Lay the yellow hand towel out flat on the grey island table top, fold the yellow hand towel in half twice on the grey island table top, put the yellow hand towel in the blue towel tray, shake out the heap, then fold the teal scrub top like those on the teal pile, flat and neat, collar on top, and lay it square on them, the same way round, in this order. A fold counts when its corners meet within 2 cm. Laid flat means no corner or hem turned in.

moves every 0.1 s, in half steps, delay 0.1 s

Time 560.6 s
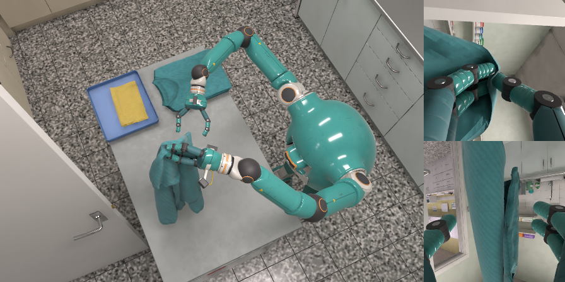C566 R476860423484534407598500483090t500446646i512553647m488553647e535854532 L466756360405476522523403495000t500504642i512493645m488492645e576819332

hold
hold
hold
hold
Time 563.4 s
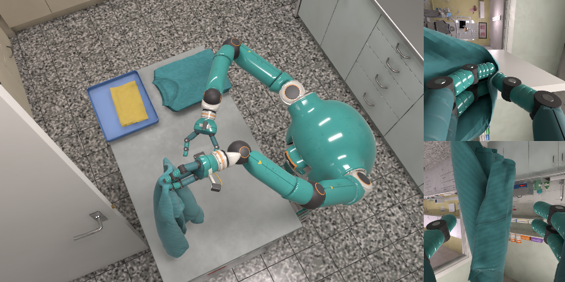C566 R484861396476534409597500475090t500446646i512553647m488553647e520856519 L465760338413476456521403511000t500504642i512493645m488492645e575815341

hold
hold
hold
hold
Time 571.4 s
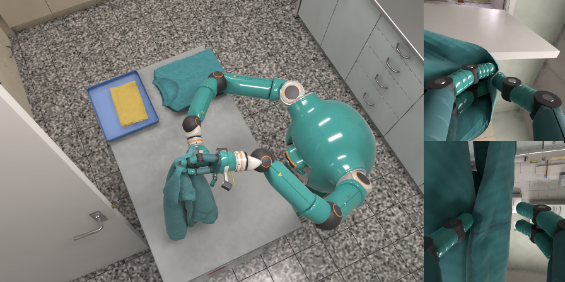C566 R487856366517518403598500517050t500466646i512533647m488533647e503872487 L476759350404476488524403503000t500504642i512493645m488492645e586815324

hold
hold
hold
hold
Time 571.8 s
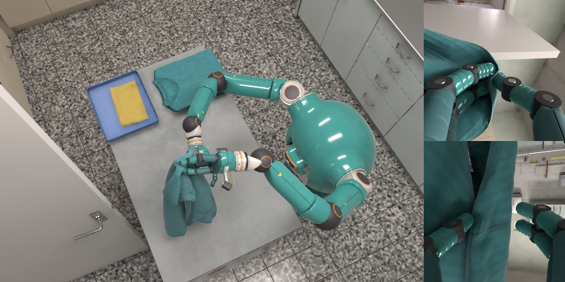C566 R487856366517518403598500517050t500466646i512533647m488533647e503872487 L476759350404476488524403503000t500504642i512493645m488492645e586815324

hold
hold
hold
hold
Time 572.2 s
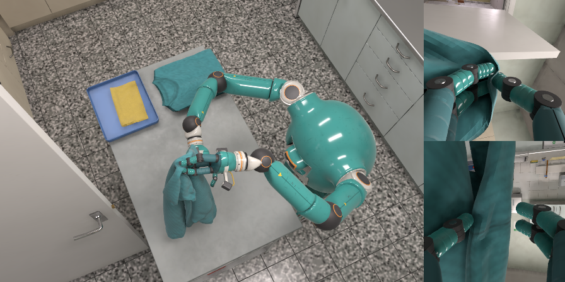C566 R487856366517518403598500517050t500466646i512533647m488533647e503872487 L476759350404476488524403503000t500504642i512493645m488492645e586815324

hold
hold
hold
hold
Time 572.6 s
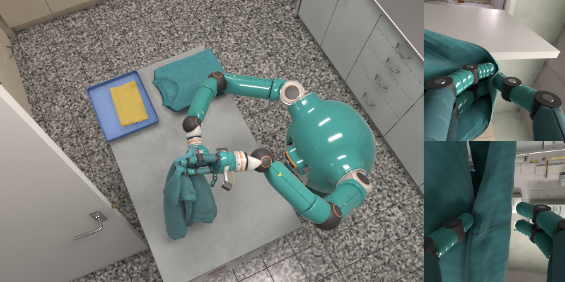C566 R487856366517518403598500517050t500466646i512533647m488533647e503872487 L476759350404476488524403503000t500504642i512493645m488492645e586815324

hold
hold
hold
hold
hold
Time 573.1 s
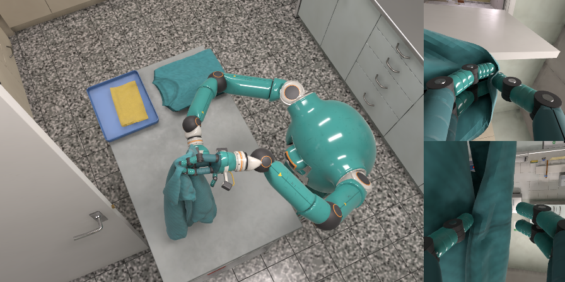C566 R487856366517518403598500517050t500466646i512533647m488533647e503872487 L476759350404476488524403503000t500504642i512493645m488492645e586815324

hold
hold
hold
hold
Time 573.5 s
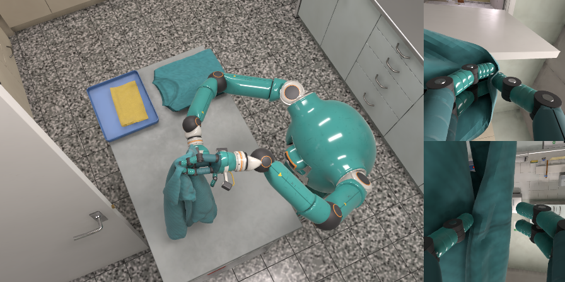C566 R487856366517518403598500517050t500466646i512533647m488533647e503872487 L476759350404476488524403503000t500504642i512493645m488492645e586815324

hold
hold
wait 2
R497500497500508500500
R493500493497516500500
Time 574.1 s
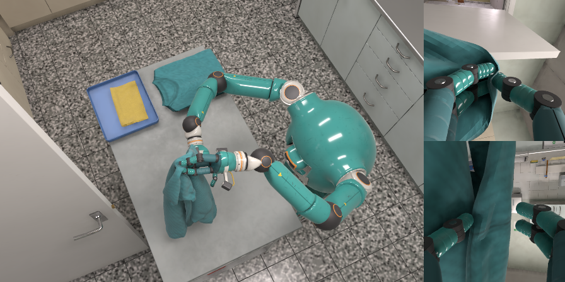C566 R487856365515518403599500515050t500466646i512533647m488533647e504872487 L476759350404476488524403503000t500504642i512493645m488492645e586815324

R493500493497520500500
R492502490500518500500
R498500482500512500500
R501504472
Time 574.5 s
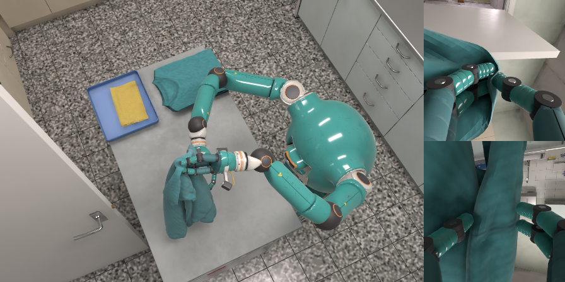C566 R485856363503517401600500503050t500466646i512533647m488533647e504867489 L476759350404476488524403503000t500504642i512493645m488492645e586815324

R503506470
R503506473
R502502483
hold
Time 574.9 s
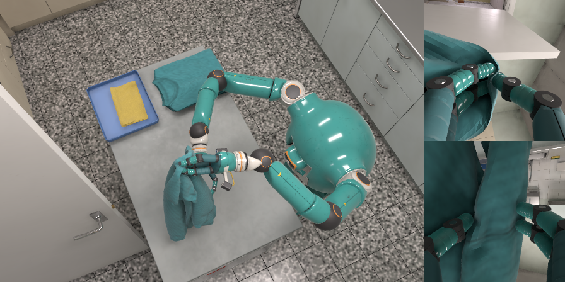C566 R486857357503517401600500503050t500466646i512533647m488533647e503867484 L476759350404476488524403503000t500504642i512493645m488492645e586815324

hold
hold
hold
R504506520t500499500i500501500m500501500
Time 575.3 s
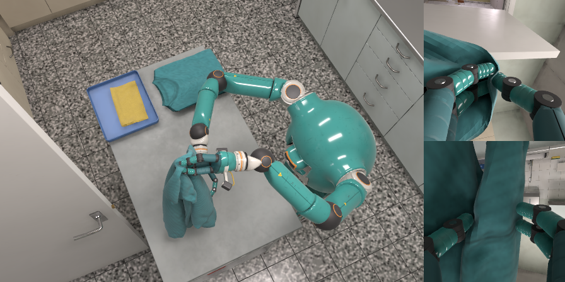C566 R486857357503517401600500503050t500466646i512533647m488533647e503867484 L476759350404476488524403503000t500504642i512493645m488492645e586815324

R506512538500502500500t500498500i500502500m500502500
R507516546
R506516544500502500500t500497500i500502500m500502500
R506518541501502499500t500498500
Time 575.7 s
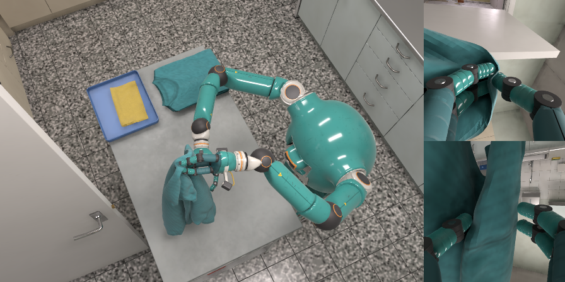C566 R487860365501517401600500501053t500465646i512534647m488535647e505867491 L476759350404476488524403503000t500504642i512493645m488492645e586815324

R509520538501502499500
R511526524
R513534506
R515540495
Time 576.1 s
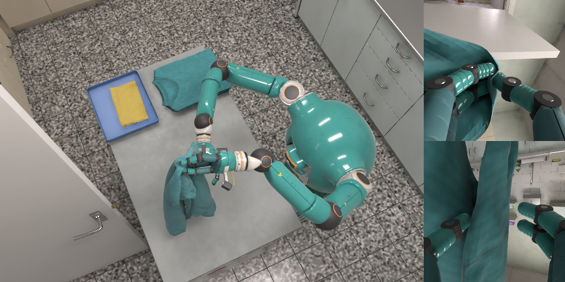C566 R488864371500517402600499500055t500463646i512535647m488535647e507869499 L476759350404476488524403503000t500504642i512493645m488492645e586815324

R517540494
R518538495
R517538496
R517538496
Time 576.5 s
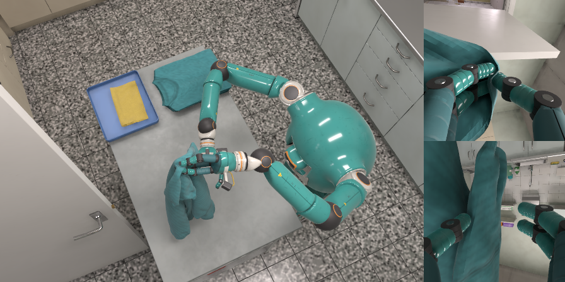C566 R492873370500517402600499500055t500463646i512535647m488535647e508871500 L476759350404476488524403503000t500504642i512493645m488492645e586815324

R514536496
R510522498
hold
R500500500
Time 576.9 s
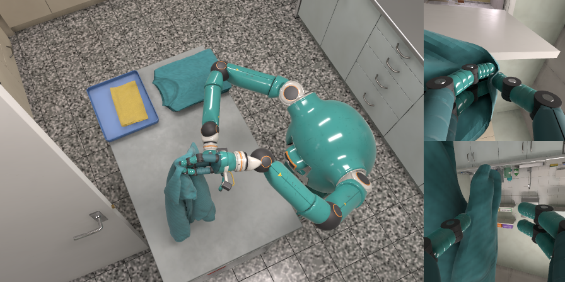C566 R495879369500517402600499500055t500463646i512535647m488535647e508872501 L476759350404476488524403503000t500504642i512493645m488492645e586815324

hold
R500500500
hold
hold
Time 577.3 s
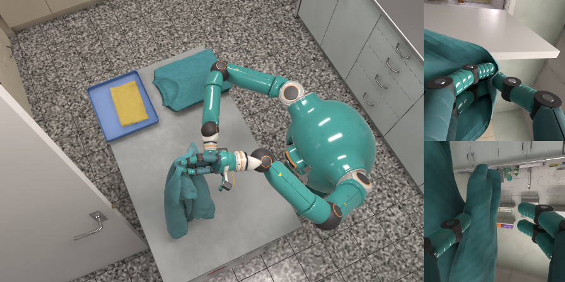C566 R495879369500517402600499500055t500463646i512535647m488535647e508872501 L476759350404476488524403503000t500504642i512493645m488492645e586815324

hold
hold
hold
hold
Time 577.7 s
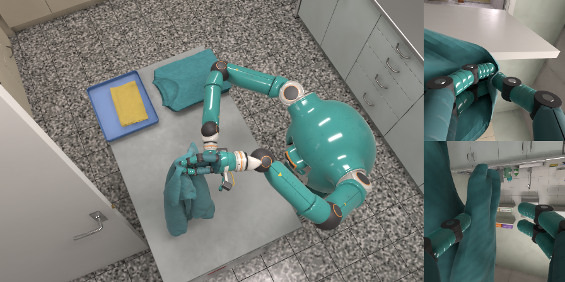C566 R495879369500517402600499500055t500463646i512535647m488535647e508872501 L476759350404476488524403503000t500504642i512493645m488492645e586815324

hold
hold
hold
R498508493501504501500t500499500i500501500m500501500
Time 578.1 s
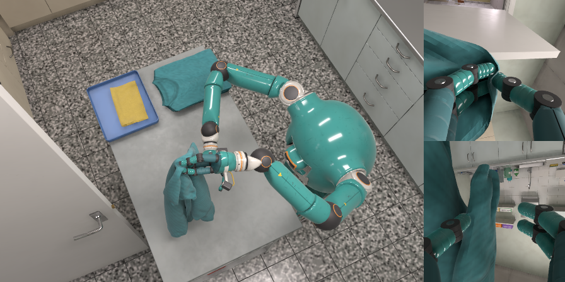C566 R495879369500517402600499500055t500463646i512535647m488535647e508872501 L476759350404476488524403503000t500504642i512493645m488492645e586815324

R498514487501508501500
R502514483500506500500e499428480
R502514486500506500500t500499500i500502500m500502500e503412476
R498518487500510500500
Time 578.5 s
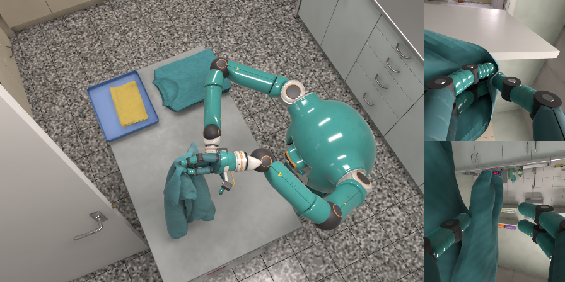C566 R494882366495518402600500495057t500462646i512536647m488536647e508858497 L476759350404476488524403503000t500504642i512493645m488492645e586814324

R496522486500512500500m500501500
R492526482500514500500t500499500m500501500
R492532479501514501500
R493530475501514501500
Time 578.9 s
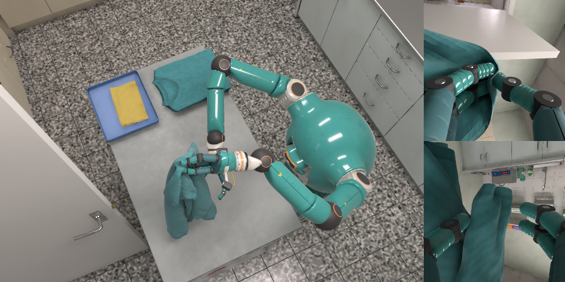C566 R493887362486517402599500486059t500462646i512537647m488537647e508845486 L476759350404476488524403503000t500504642i512493645m488492645e586815324

R496518472
R500508470
R500506470500502500500
R501504472e500490462
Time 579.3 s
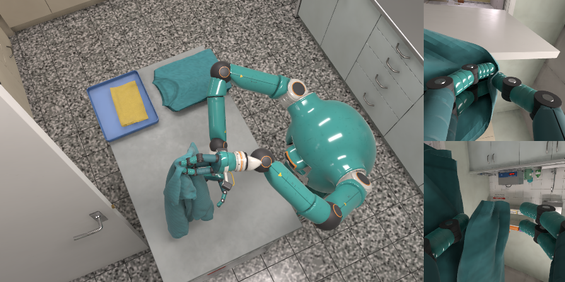C566 R493890356482517403598500482059t500461646i512537647m488538647e507843478 L476759350404476488524403503000t500504642i512493645m488492645e586815324

R510502474
R519500476
R522502479
R519500482
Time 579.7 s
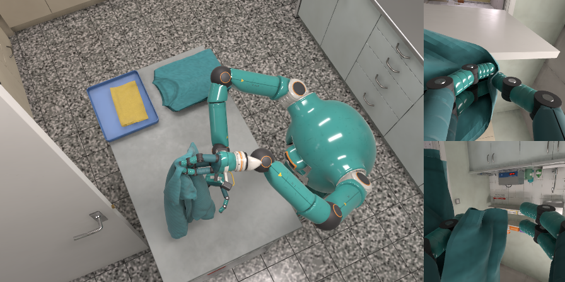C566 R496890351482517403598500482059t500461646i512537647m488538647e508841471 L476759350404476488524403503000t500504642i512493645m488492645e586815324

R509500490
hold
hold
hold
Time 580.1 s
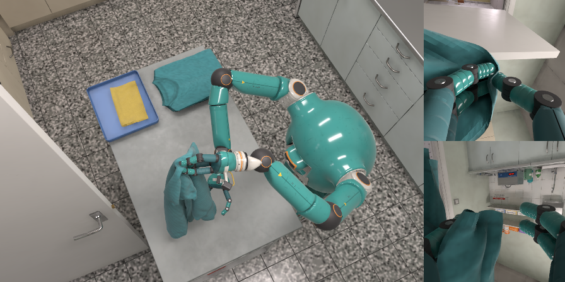C566 R497890350482517403598500482059t500461646i512537647m488538647e508840469 L476759350404476488524403503000t500504642i512493645m488492645e586815324

hold
R500488503500496500500
R499476507501494499500t500501500i500499500m500499500
R498472511501494499500
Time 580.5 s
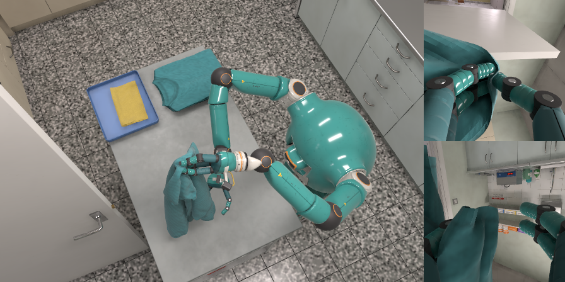C566 R497889350484517403599500483059t500461646i512537647m488538647e508840470 L476759350404476488524403503000t500504642i512493645m488492645e586815324

R499472510500494500500
R500474508500492500500t500504499i500497499m500497499
R498472509500492500500t500501500i500499500m500499500
R496472513500494500500t500504500i500497500m500497500
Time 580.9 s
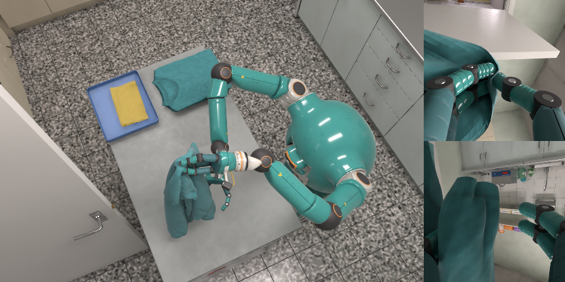C566 R497882352489518402599500489054t500464645i512535646m488536646e508841478 L476759350404476488524403503000t500504642i512493645m488492645e586815324

R495470514500494500500t500501500i500499500m500499500
R496470513500492500500t500499500
R496470513500492500500t500499500
R495472514500494500500
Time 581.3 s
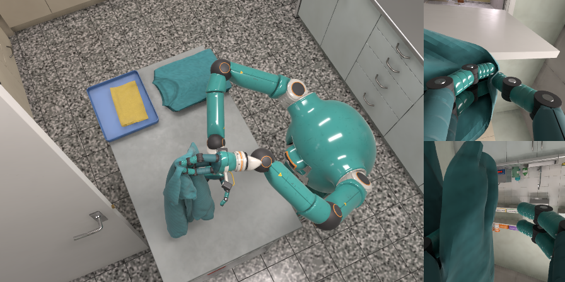C566 R496876355494518402600500494053t500464645i512534646m488534646e507846484 L476759350404476488524403503000t500504642i512493645m488492645e586815324

R495472514500494500500t500501500i500499500
R495470514500492500500
R495474514500492500500e491558522
R496484510
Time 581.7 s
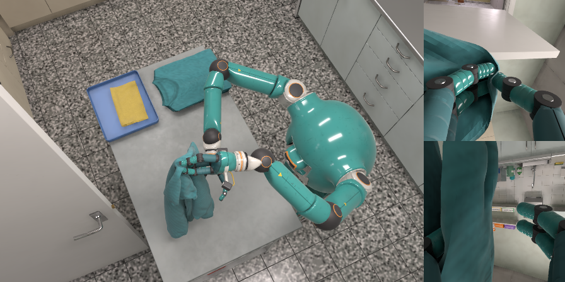C566 R495870358499519402600500499052t500465645i512534646m488534646e506855490 L476759350404476488524403503000t500504642i512493645m488492645e586815324

R500494503
hold
hold
hold
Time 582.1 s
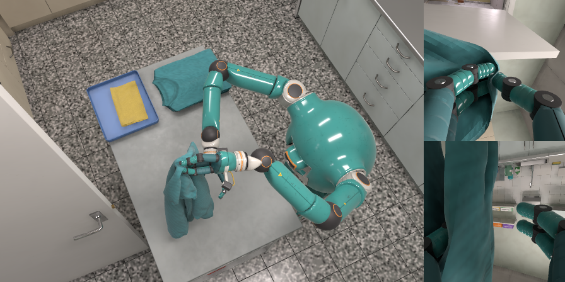C566 R495869359500518402600500500052t500465645i512534646m488534646e506856490 L476759350404476488524403503000t500504642i512493645m488492645e586815324

hold
hold
R501498501t500501500
R499490504500496500500t500503500i500498500m500498500
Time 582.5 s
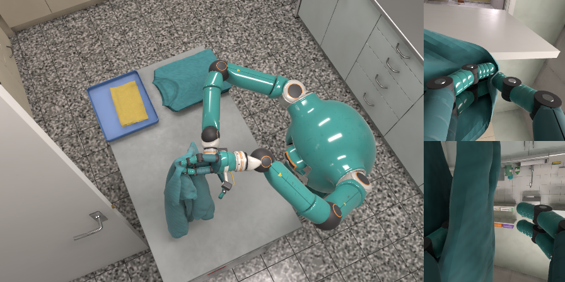C566 R495869359500518402600500500052t500465645i512534646m488534646e506856490 L476759350404476488524403503000t500504642i512493645m488492645e586815324

R496480510500494500500t500506499i500495499m500496500
R495476512499494499500t500502500i500498500m500498500
R495472512497492500500t500506499i500495500m500495500e497532503
R496474510499492501500t500498500i500501500m500499500
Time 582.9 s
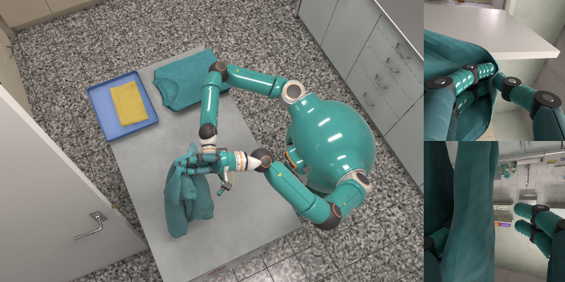C566 R494864361505518402600500505044t500469645i512530646m488532646e505862492 L476759350404476488524403503000t500504642i512493645m488492645e586815324

R493476510500492500500t500500501i500500501
R495476509500492500500t500498500i500502500
R496474510499492499500t500501500i500499500m500499500
R495472512499494499500t500500501i500499500
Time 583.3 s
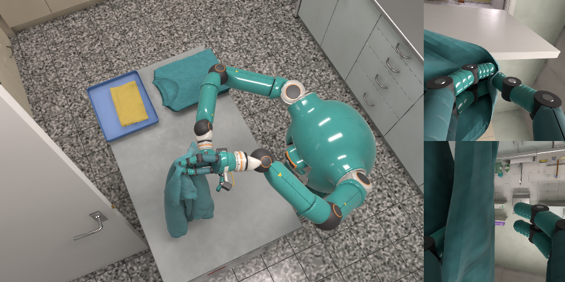C566 R493858363510517402599500510044t500469645i512530647m488531646e505865491 L476760350404476488524403503000t500504642i512493645m488492645e586814324

R495476512499494501500t500500501m500499500
R496484507499496501500
R499496501500498500500
Rt500500499
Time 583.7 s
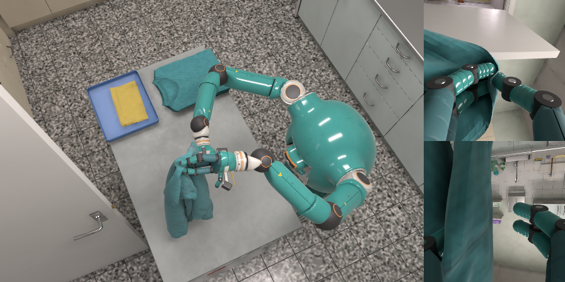C566 R492855365513517402599500514044t500469646i512530647m488530646e505866491 L476759350404476488524403503000t500504642i512493645m488492645e586814324

hold
hold
R499498501t500501500i500499500
R497498506t500502500i500498500m500498500
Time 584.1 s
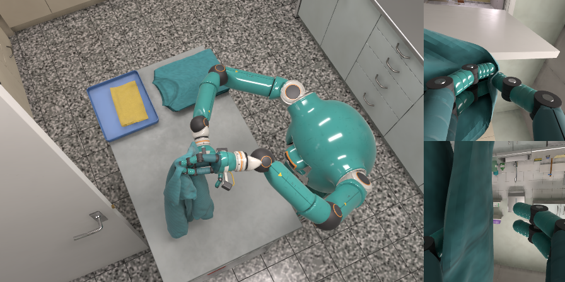C566 R492855365513517402599500514043t500469645i512530647m488530646e505866491 L476759350404476488524403503000t500504642i512493645m488492645e586814324

R493496510t500509498i500493498m500493499
R491496513t500505500i500495500m500496500
R489496515t500504500i500496500m500496500
R489496515t500503501i500497501m500497501
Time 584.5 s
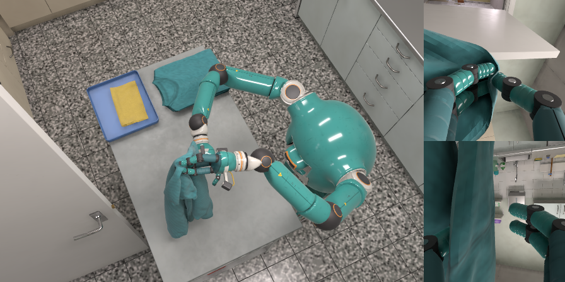C566 R491854367513517402599500513033t500475645i512525646m488525646e505866492 L476759350404476488524403503000t500504642i512493645m488492645e586814324

R491496513t500503501i500496501m500496501
Rt500504500i500496500m500496500
Rt500502500i500498500m500498500
Rt500510497i500492498m500492498
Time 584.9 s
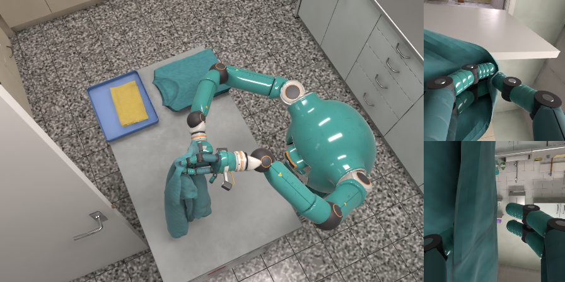C566 R489854369513517402599500513025t500479645i512521647m488521647e505866493 L476759350404476488524403503000t500504642i512493645m488492645e586814324

Rt500503499i500497499m500497499
Rt500508497i500492498m500493498
R500498500t500497502i500501501m500501501
R497498503t500499501i500500501m500500501
